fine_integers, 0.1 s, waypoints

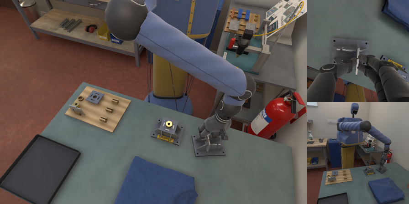R 719 143 115, 2 -7 -100, 11 -99 8, 0, tips 0 -12 176, 15 9 177, -15 9 178. Camera 1109 -110 941, -58 -2 -81, -4 100 0
71893,14316,11463,30618,1650,211,0,0,-1214,17578,1517,923,17716,-1517,868,17799

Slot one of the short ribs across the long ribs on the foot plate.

71846,14333,10517,30631,1653,237,28,0,1338,16230,1517,-965,16734,-1517,-1193,16782
